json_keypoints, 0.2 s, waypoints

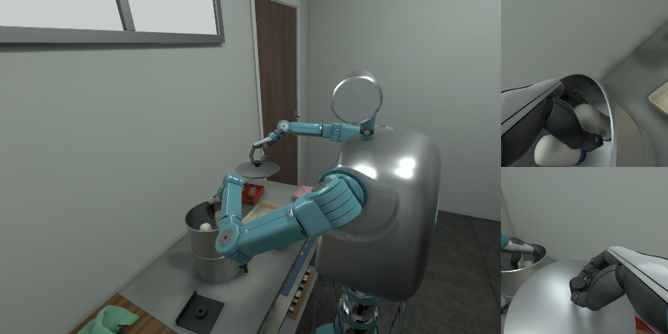R 570 -177 371, -16 58 -80, 92 37 9, 22, tips 15 27 124, 21 67 125, 4 60 125. L 568 127 228, -1 -1 -100, -99 -13 1, 59, tips 15 -10 125, 21 -83 126, 5 -83 125. Base. Camera -113 722 851, 58 -71 -41, -80 -60 -9
{"right": {"points": [588.5, -246.8, 466.8, 550.6, -185.1, 368.9, 589.0, -169.6, 372.6], "thumb": [15.4, 27.3, 124.1], "index": [21.4, 67.4, 125.2], "middle": [4.1, 60.3, 124.9]}, "left": {"points": [568.8, 127.6, 347.5, 529.0, 121.3, 227.8, 606.9, 131.7, 227.2], "thumb": [14.9, -9.8, 124.5], "index": [21.5, -83.4, 125.5], "middle": [4.5, -83.2, 125.3]}, "base": [0.0, 0.0, 0.000]}

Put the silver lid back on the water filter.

{"right": {"points": [588.4, -247.0, 467.2, 557.2, -182.5, 370.0, 582.2, -172.4, 372.4], "thumb": [16.7, 37.3, 121.9], "index": [20.6, 62.1, 124.3], "middle": [4.1, 57.1, 123.8]}, "left": {"points": [569.0, 126.2, 347.4, 537.2, 103.2, 227.5, 600.1, 149.1, 227.3], "thumb": [14.8, -10.2, 124.5], "index": [21.5, -83.2, 125.5], "middle": [4.6, -83.0, 125.3]}}
